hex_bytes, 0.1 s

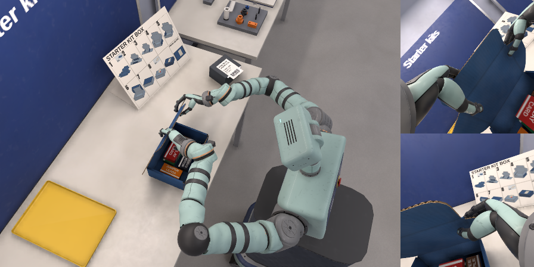R -84 1136 783, -67 45 -58, -64 3 77, 16, tips 13 25 104, 18 53 105, 4 54 105. L -110 1092 620, -41 87 28, 64 49 -59, 58, tips 13 -4 104, 17 -74 105, 3 -74 105. Base. Camera 2137, 0 86 51, 100 0 0

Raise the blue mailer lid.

800800800800800800CD080080080080080080080080080082C7DB7E18097CA7604A1800800800800800800800800800800800800
